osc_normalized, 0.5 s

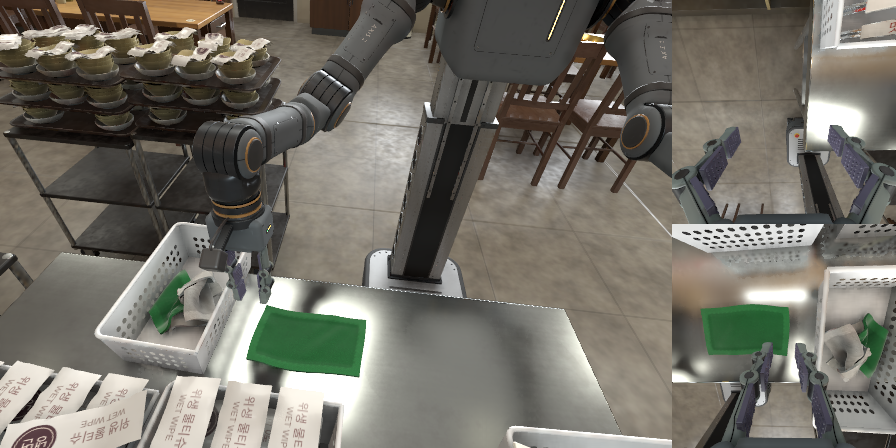R 590 -430 118, 12 6 -99, -7 -100 -6, 30. L 641 216 168, 0 0 -100, 0 -100 0, 106. Camera 932 -289 570, -75 -4 -66, -10 99 6

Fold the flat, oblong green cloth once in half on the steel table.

[0.003, 0.008, -0.152, 0.007, 0.023, -0.002, 0.44, 0.000, 0.001, 0.000, 0.000, 0.000, 0.000, -1.00]
